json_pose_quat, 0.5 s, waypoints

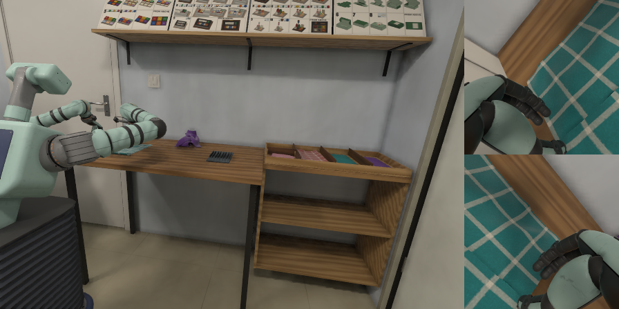R 680 -129 845, -10 -1 -100, 100 2 -10, 30, tips 12 18 104, 18 61 105, 4 61 105. L 677 121 846, -11 0 -99, -99 1 11, 30, tips 13 -18 104, 18 -61 105, 3 -61 106. Base. Camera -502 -844 1158, 95 13 -27, 15 -99 6
{"right": {"position": [0.680, -0.129, 0.845], "rotation": [0.032, -0.699, -0.714, 0.037], "gripper": 0.030, "thumb": [0.012, 0.018, 0.104], "index": [0.018, 0.061, 0.105], "middle": [0.004, 0.061, 0.105]}, "left": {"position": [0.677, 0.121, 0.846], "rotation": [0.037, 0.701, -0.711, -0.038], "gripper": 0.030, "thumb": [0.013, -0.018, 0.104], "index": [0.018, -0.061, 0.105], "middle": [0.003, -0.061, 0.106]}, "base": [0.000, 0.000, 0.000]}

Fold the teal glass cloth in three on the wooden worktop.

{"right": {"position": [0.628, -0.120, 0.846], "rotation": [-0.076, -0.701, -0.706, -0.071], "gripper": 0.033, "index": [0.018, 0.062, 0.105], "middle": [0.004, 0.062, 0.105]}, "left": {"position": [0.627, 0.114, 0.846], "rotation": [-0.070, 0.704, -0.703, 0.074], "gripper": 0.033, "thumb": [0.012, -0.017, 0.104], "index": [0.018, -0.062, 0.105], "middle": [0.003, -0.062, 0.106]}}
